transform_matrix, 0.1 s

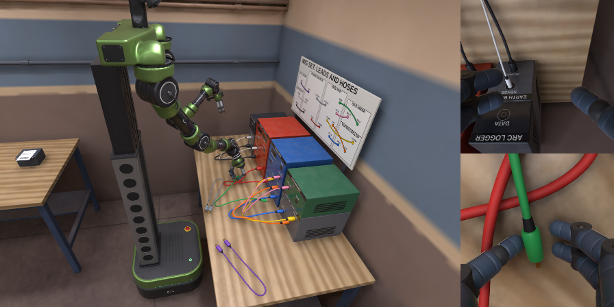R 502 67 18, -2 -3 -100, -77 64 0, 25, tips 0 -21 145, 12 20 147, -12 21 147. L 480 494 309, 34 -7 -94, 20 98 0, 60, tips 0 39 137, 12 -38 138, -12 -38 138. Base. Camera 145 -1143 1061, 20 80 -56, 98 -21 4
right matrix: -0.636 -0.772 -0.018 0.502 -0.771 0.636 -0.029 0.067 0.034 -0.004 -0.999 0.018; gripper: 0.025; thumb: 0.000 -0.021 0.145; index: 0.012 0.020 0.147; middle: -0.012 0.021 0.147
left matrix: -0.918 0.205 0.338 0.480 0.193 0.979 -0.070 0.494 -0.345 0.001 -0.938 0.309; gripper: 0.060; thumb: 0.000 0.039 0.137; index: 0.012 -0.038 0.138; middle: -0.012 -0.038 0.138
base: 0.000 0.000 0.000

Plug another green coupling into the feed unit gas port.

right matrix: -0.616 -0.788 -0.017 0.502 -0.787 0.616 -0.023 0.065 0.028 0.000 -1.000 0.018; gripper: 0.010; thumb: 0.000 -0.011 0.142; index: 0.012 0.011 0.144; middle: -0.012 0.012 0.144
left matrix: -0.918 0.205 0.338 0.481 0.193 0.979 -0.069 0.494 -0.345 0.002 -0.939 0.309; thumb: 0.000 0.038 0.137; index: 0.012 -0.037 0.138; middle: -0.012 -0.037 0.138
